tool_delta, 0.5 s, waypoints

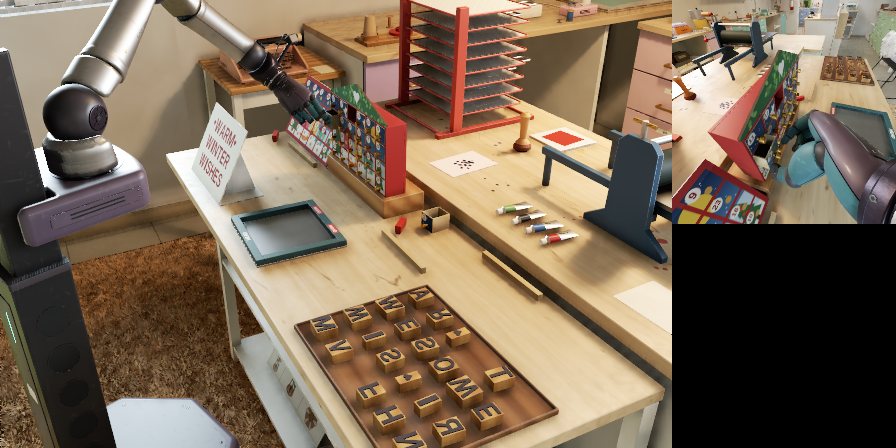R -54 616 1677, 55 79 27, 44 0 -90, 21, tips 15 22 124, 15 71 125, 7 44 74, -10 40 66, -21 39 59. Base. Camera 788, -1 49 87, 100 3 0

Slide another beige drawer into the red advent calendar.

R501500501500500500487t500508500i500491500m499500500r500501500l500501499 B500500500
